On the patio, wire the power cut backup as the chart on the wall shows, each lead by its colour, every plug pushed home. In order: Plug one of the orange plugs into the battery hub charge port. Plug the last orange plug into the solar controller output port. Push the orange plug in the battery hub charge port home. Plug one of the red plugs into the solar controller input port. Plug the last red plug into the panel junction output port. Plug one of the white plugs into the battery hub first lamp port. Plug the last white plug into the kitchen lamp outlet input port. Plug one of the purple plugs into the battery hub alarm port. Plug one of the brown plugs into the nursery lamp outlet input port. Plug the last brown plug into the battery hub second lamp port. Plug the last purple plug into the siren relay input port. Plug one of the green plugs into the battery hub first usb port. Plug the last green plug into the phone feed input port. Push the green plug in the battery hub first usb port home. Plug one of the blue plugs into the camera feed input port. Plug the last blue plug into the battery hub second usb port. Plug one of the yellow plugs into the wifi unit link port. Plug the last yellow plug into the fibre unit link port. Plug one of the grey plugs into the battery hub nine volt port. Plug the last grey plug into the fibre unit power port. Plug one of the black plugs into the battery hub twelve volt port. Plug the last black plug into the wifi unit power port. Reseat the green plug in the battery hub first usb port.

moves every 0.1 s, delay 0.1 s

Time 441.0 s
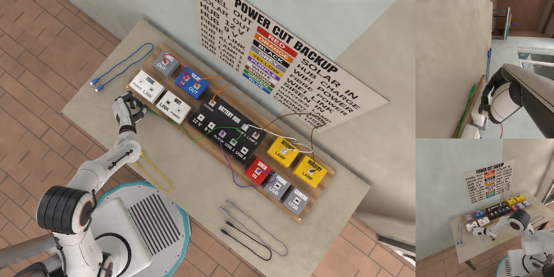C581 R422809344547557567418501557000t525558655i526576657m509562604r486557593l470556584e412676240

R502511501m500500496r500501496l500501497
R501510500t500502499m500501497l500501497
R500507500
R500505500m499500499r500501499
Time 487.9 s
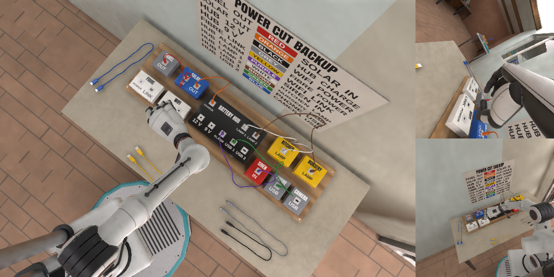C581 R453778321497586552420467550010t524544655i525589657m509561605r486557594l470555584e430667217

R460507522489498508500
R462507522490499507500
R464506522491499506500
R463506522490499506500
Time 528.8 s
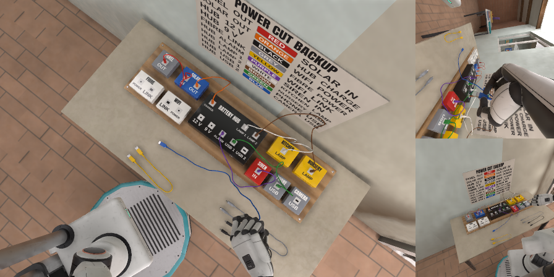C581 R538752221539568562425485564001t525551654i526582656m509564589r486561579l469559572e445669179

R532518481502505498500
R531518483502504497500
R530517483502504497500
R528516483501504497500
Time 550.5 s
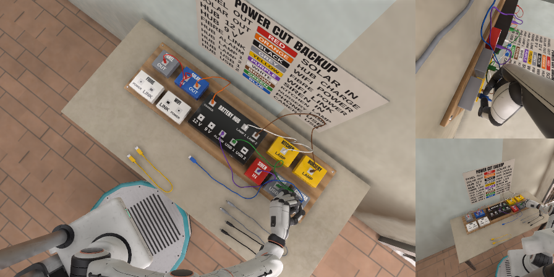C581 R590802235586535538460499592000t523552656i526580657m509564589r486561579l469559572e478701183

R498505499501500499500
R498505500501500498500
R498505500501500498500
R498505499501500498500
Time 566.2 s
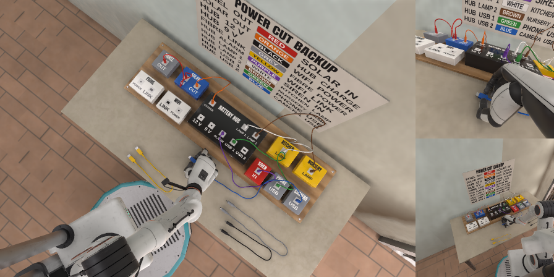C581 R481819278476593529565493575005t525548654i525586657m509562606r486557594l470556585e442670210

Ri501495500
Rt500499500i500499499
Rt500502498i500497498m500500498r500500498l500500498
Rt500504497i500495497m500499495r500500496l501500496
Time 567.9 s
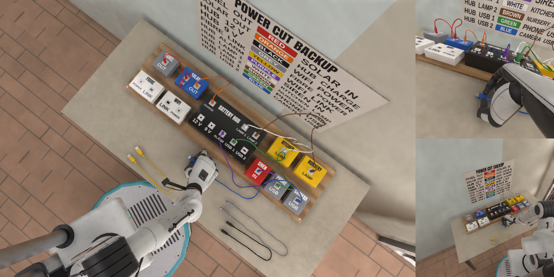C581 R481819278476593529565493575002t525549654i526581657m509564590r486560581l469559573e442670210

hold
hold
R500499500t501507497
R500497500
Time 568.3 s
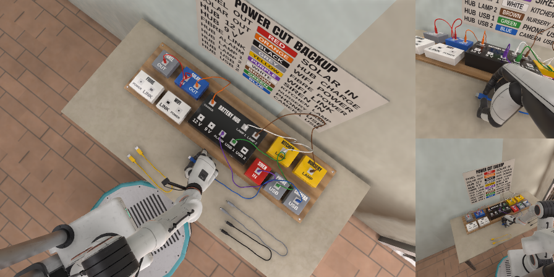C581 R481819278476593529565493575002t525549654i526581656m509564589r486561579l469559572e442670210

R500495500t501505498i501496498
R500493499t500503499i500498499
R500490499m500499502r499500501l501500501
R500489500r500499502l501499502
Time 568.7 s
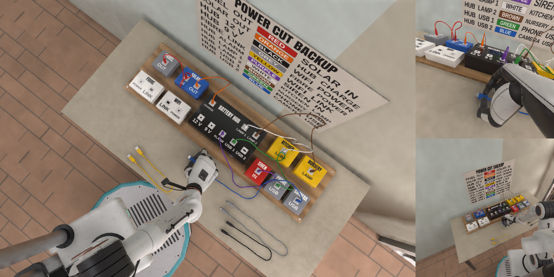C581 R481816278476593529565493575002t525549654i526581657m509564589r486561579l469559572e440669209

R500488500m500499502
R500488499
R500488499
R500489499
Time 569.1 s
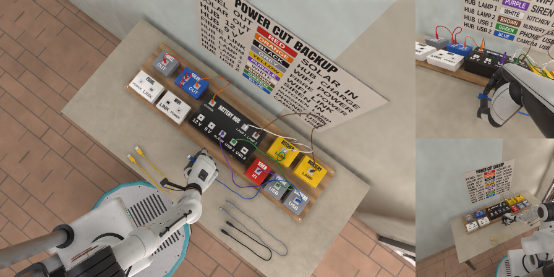C581 R481810278476593529565493575002t524549654i526582657m509563591r486560581l469558574e435666206

R500490500
R500493500
R500497500
R500500500
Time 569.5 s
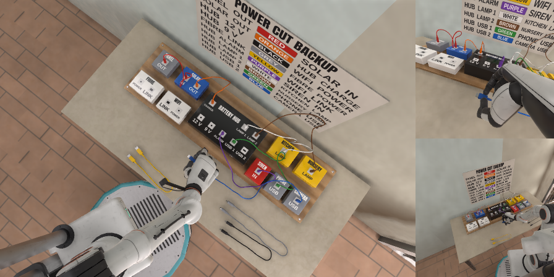C581 R481806278476593529565493575002t524549654i526582657m509563591r486560581l469558574e431664203

hold
hold
R500497500501498498500
R501492501502497496500
R504484502502496494500
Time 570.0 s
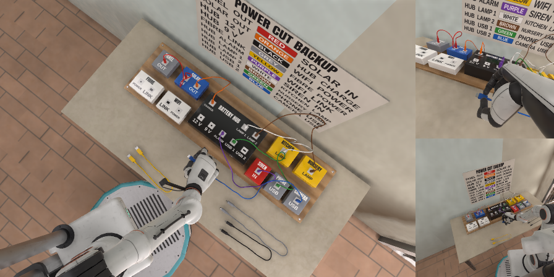C581 R481805278477593529564492576002t524549654i526582657m509563591r486560581l469558574e431664203

R506479502503494492500
R508474502504492490500
R508472502505491489500t501504499i501496499m500500501r499500501
R509473503504491488500t501505498i501495498m500501500r499500500
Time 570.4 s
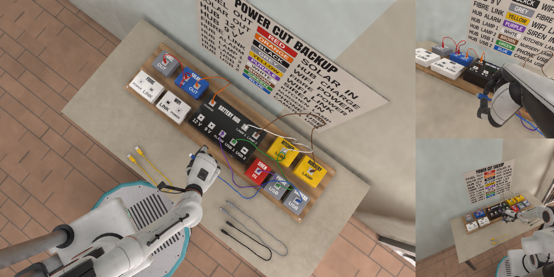C581 R484796279486594532556481581002t524549654i526582657m509563591r486560581l469558574e426661199

R510475504504490488500t501506498m500501499r500501499l500501499
R510478504504491489500t501506497i501494497m500501498r500501498
R511480504503491489500t501507497m500500498r500501498
R511480504503491489500t501508497i501493497l501500499
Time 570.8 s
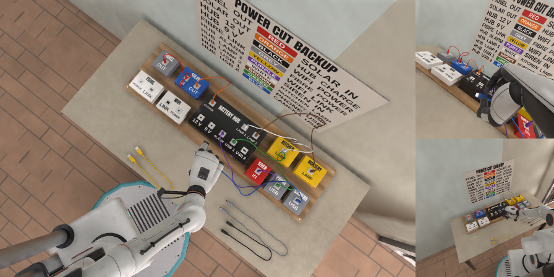C581 R489784281498593536539468586002t525550654i526581657m509564591r486561581l469559573e421660196

R512478505503491488500
R512477505503491488500
R512478504502491488500
R512478504502491487500
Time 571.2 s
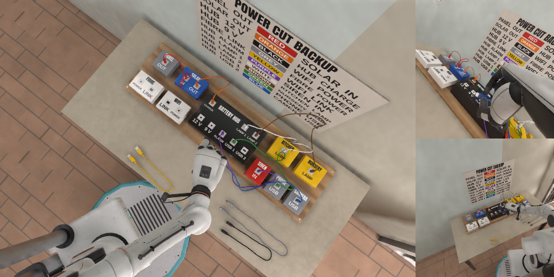C581 R494774284510591540521459589001t525550655i526581657m509564589r486561580l469559572e419659194

R512478504502491488500
R512479504502491488500
R512479504503491487500
R511479505502491487500
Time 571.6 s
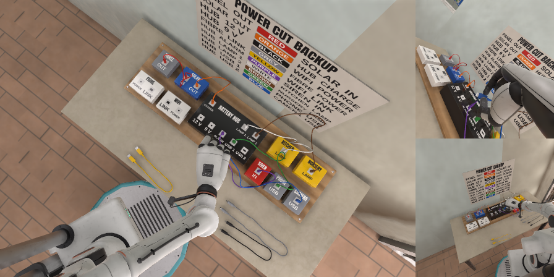C581 R501763286521587544500455589001t525550655i526581657m509564589r486561580l469559572e419659193

R512479505502491487500
R512479504502491487500
R512480504502491487500
R513482504501491488500
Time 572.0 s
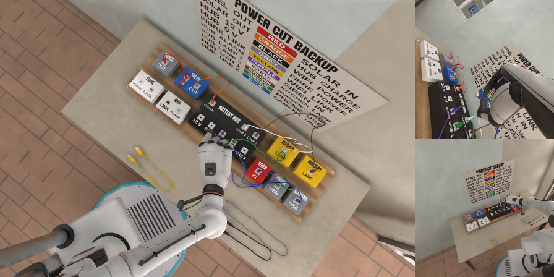C581 R506753288532580551478454586001t525550655i526581657m509564589r486561580l469559572e419659193

R515484504501491488500
R515488504501492488500
R516491505501492488500
R517493505501491488500
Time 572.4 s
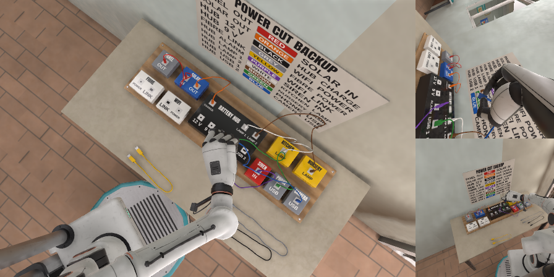C581 R513745290539573556458459581001t525550655i526581657m509564589r486561580l469559572e422660194

R519492504501491487500
R519493503500491487500
R519492504500491487500
R518493505501492487500
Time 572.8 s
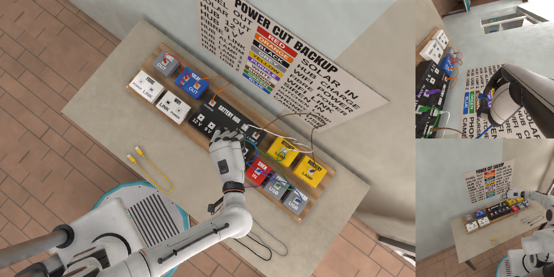C581 R521741293544564562441469574001t525550655i526581657m509564589r486561580l469559572e430662196

R517493505501492487500
R518492505501491487500
R519492504500491487500
R519493503500492487500
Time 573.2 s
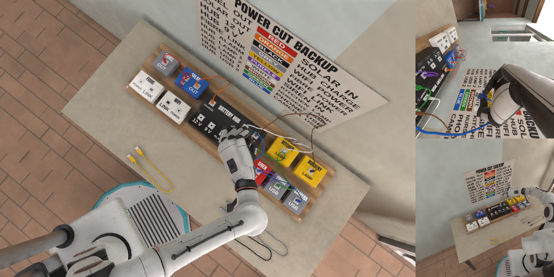C581 R529737295547555569426481565001t525550655i526581657m509564589r486561580l469559572e437665198

R517495503501492487500
R513502501501493490500
R508510498501495492500
R503521494
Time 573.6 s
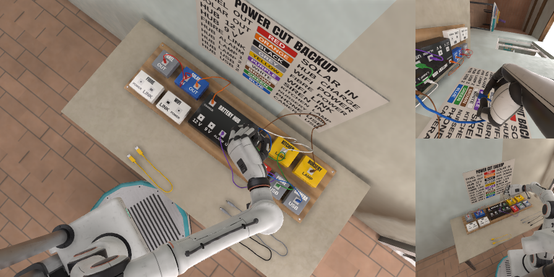C581 R537734297547546575417495555001t525550655i526581657m509564589r486561580l469559572e444669200

R498530491500499498500t500507497i501492496
R496534490t500506498i501493497m500500499
R496536489t500503499i501495498
R496537490m500500501r500500501l501500501
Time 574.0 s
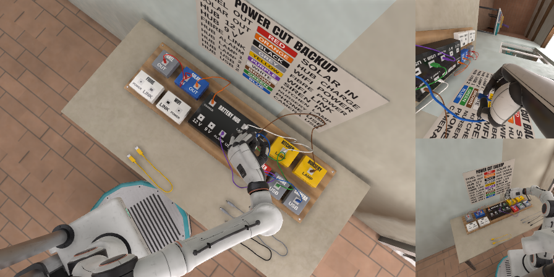C581 R537745294547543577415499553001t525550655i526581657m509564589r486561580l469559572e447671200

R496535492t500504498m500500503
R497536494r500499501l501499502
R498538494499500500500m500499502r500499501
R498538496
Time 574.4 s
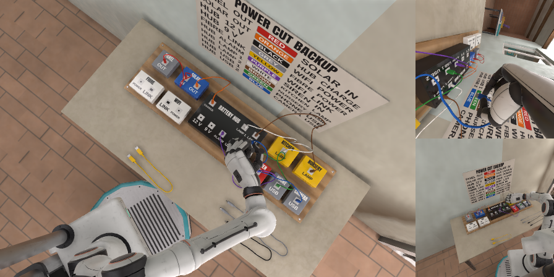C581 R536761290547543577415499553002t525550655i526581657m509564591r486561581l469559574e452674201

R497537498
R497535498
R498531498
R499523498
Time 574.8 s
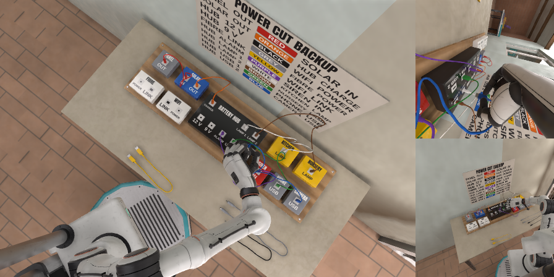C581 R535777289547543577415499552001t525550655i526581657m509563592r486560582l469558574e458679202

R499515499
R500508499
hold
hold
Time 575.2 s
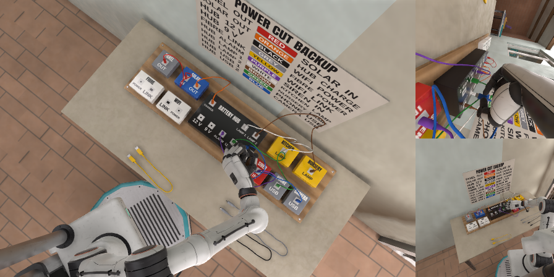C581 R535784289547544577415499553001t525550655i526581657m509563592r486560582l469558574e461682203

hold
hold
R499502499500501499500
R499504499500502499500
R498507500501503499500
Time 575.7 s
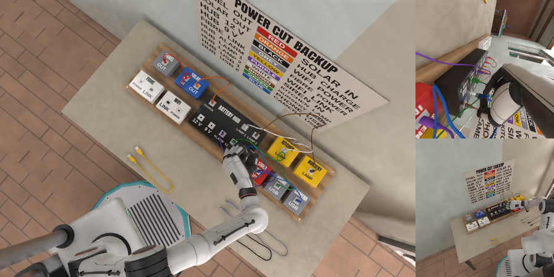C581 R535784289548544576415500553001t525550655i526581657m509563592r486560582l469558574e461682203

R498510500501505498500
R498512499500507497500
R498513499500508497500
R498513498501507498500t500505498i501494497m500501499
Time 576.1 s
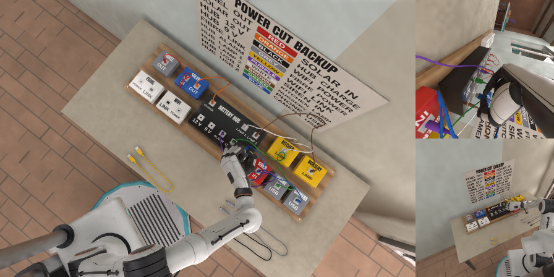C581 R535787289554542573419501559001t525550655i526581657m509563592r486560582l469558574e460681203

R498511498501506498500i501495497
R498507498500504498500t500504498l500500499
R498505499499502499500t500505498
Rt500504498i501495498
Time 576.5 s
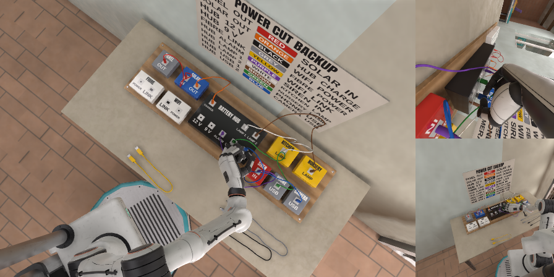C581 R534791288562539568425503566002t525549655i526581657m509564591r486560582l469558574e459681204

R500502500500501500500m500499501l501500501
hold
hold
R499501499
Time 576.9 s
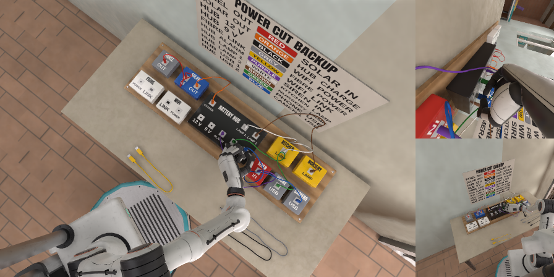C581 R535792288563539567426504567001t525549655i526581657m509563592r486560582l469558574e459681204

R499501499500499501500
R500501500499498502500
R500501501498497502500
R500501500498497502500
R499502500
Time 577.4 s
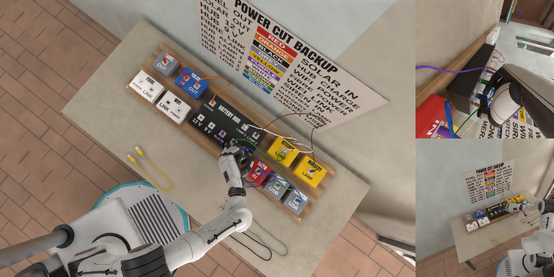C581 R534792288560542568424503565001t525549655i526581657m509563592r486560582l469558574e459681204

R499502500500500501500
R499502500
R500502500
R500503500
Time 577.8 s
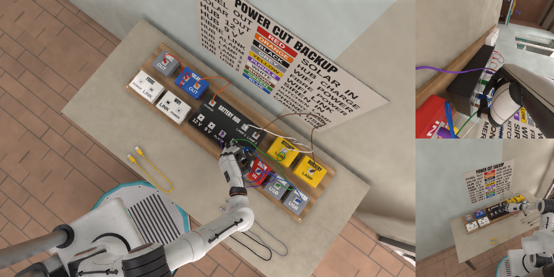C581 R534792288559543568423502564001t525549655i526581657m509563592r486560582l469558574e460681204

hold
hold
R500502499
R500503499
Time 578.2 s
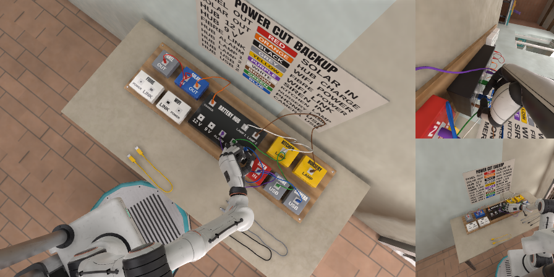C581 R534793288559543568423502564001t524549655i526580657m509563592r486560582l469558574e460682204

hold
R499503500t502505498
Rt502506498i501495497m500501499l500501499
Ri501494497m500501498r499501498
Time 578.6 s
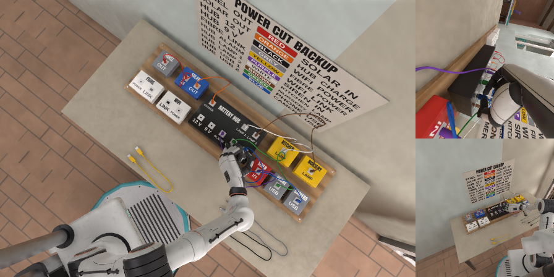C581 R534793288559543568424502564001t524549655i526580657m509563592r486560582l469558574e460682204

R500503500t502507497i501493496l500501499
Rt502508496l500500499
R500503499t502509496i501492496m500500499r500501499
R500501500r500501499
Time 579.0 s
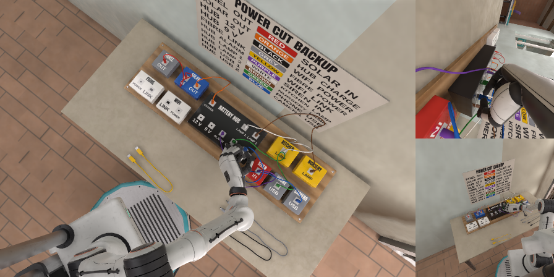C581 R534794288559543568424502564002t524549655i526580657m509564590r485561580l469559573e460682205

R500500500
Rr500500499
hold
hold
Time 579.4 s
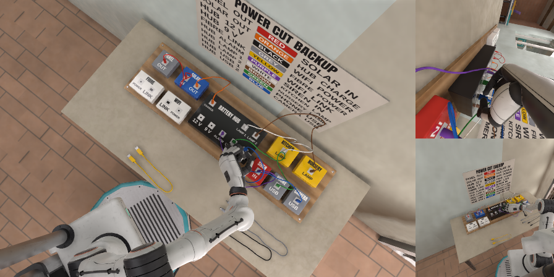C581 R534794288559543568424502564001t525549655i526580657m509564589r485561580l468559573e460682205

hold
R499501499l501501500
R499503499500501500500t501508496i501493496
R499505500501503500500t501509496
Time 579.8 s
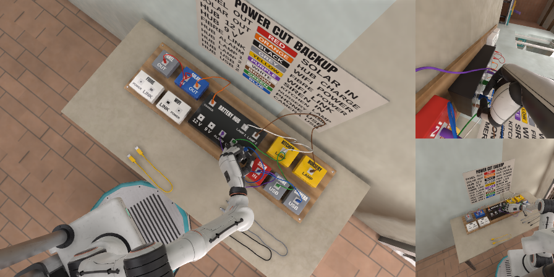C581 R534794288559543568424502564001t525549655i526580657m509564589r486561580l469559572e460682204

R499506500501504501500i501492496
R499506500500503501500t502511495i502490495
R500505499500500501500t503513494i502489494
R500504499500497501500t503515493i503487493
